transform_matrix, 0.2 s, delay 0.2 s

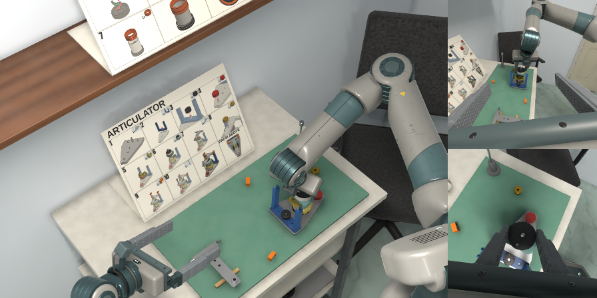R 482 -348 116, 4 -47 -88, -100 -8 0, 53. L 537 65 348, -13 -94 -33, -97 5 23, 128. Camera 38 586 1522, 39 -51 -77, -81 -59 -2
right matrix: 0.070 -0.997 0.040 0.482 -0.880 -0.080 -0.468 -0.348 0.470 -0.002 -0.883 0.116; gripper: 0.053
left matrix: 0.195 -0.973 -0.126 0.537 -0.349 0.052 -0.936 0.065 0.917 0.227 -0.329 0.348; gripper: 0.128

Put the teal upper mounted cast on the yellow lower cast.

right matrix: 0.069 -0.997 0.040 0.482 -0.881 -0.079 -0.467 -0.349 0.468 -0.003 -0.883 0.115; gripper: 0.069
left matrix: 0.195 -0.973 -0.126 0.537 -0.349 0.052 -0.936 0.065 0.917 0.226 -0.329 0.348
